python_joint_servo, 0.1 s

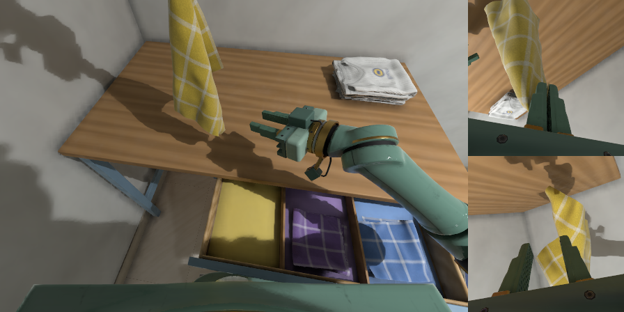R joints 32 42 -37 137 51 -55 30, 469 -63 959, 61 72 -32, -76 64 0, 36. L joints 129 33 -82 93 133 -106 29, 550 106 1195, 41 -24 -88, 87 40 29, 2. Torso joints 254. Base. Head 0 57. Camera 172 0 1275, 54 0 -84, 0 -100 0
right.servo_j([0.560, 0.735, -0.640, 2.396, 0.891, -0.956, 0.526])
right.gripper.move(0.036)
left.servo_j([2.252, 0.572, -1.430, 1.615, 2.327, -1.854, 0.501])
left.gripper.move(0.002)
torso.move(0.254)
base.move(0.000, 0.000, 0.000)
head.move(-0.002, 0.996)

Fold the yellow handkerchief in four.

right.servo_j([0.565, 0.760, -0.643, 2.381, 0.921, -0.914, 0.487])
left.servo_j([2.225, 0.572, -1.396, 1.615, 2.326, -1.889, 0.349])
left.gripper.move(0.000)
